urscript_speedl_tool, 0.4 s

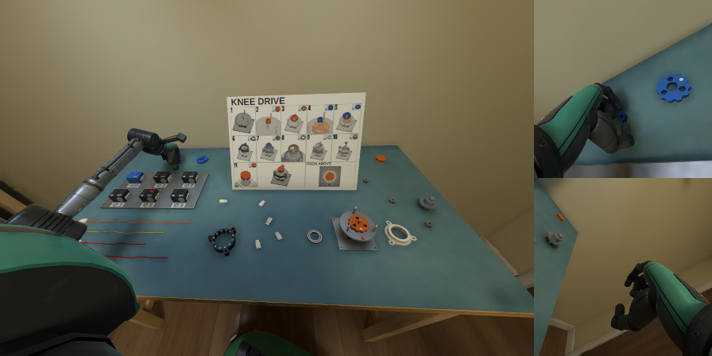R 556 318 120, 54 71 45, 8 -57 82, 22, tips 17 21 107, 17 73 108, 6 44 75, -10 40 66, -22 39 59. L -398 454 596, 0 100 3, 21 3 -98, 15, tips 17 -26 106, 17 -68 108, 6 -44 74, -10 -40 66, -22 -39 59. Base. Head 22 36. Camera 450, -3 68 74, 100 5 0

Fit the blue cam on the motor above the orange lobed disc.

speedl(in_tool([0.000, 0.000, 0.000, 0.00, 0.00, 0.00]), a=5) # right
rq_move(196) # right
set_thumb([0.000, 0.000, 0.000]) # right
set_index([0.000, 0.000, 0.000]) # right
set_middle([0.000, 0.000, 0.000]) # right
set_ring([0.000, 0.000, 0.000]) # right
set_little([0.000, 0.000, 0.000]) # right
speedl(in_tool([-0.002, 0.003, 0.007, 0.01, -0.01, 0.01]), a=5) # left
rq_move(236) # left
set_thumb([0.000, -0.012, 0.000]) # left
set_index([0.003, 0.017, 0.000]) # left
set_middle([0.000, 0.000, 0.000]) # left
set_ring([0.000, 0.000, 0.000]) # left
set_little([0.000, 0.000, 0.000]) # left
set_base([0.000, 0.000, 0.000])
set_head([0.00, 0.00])
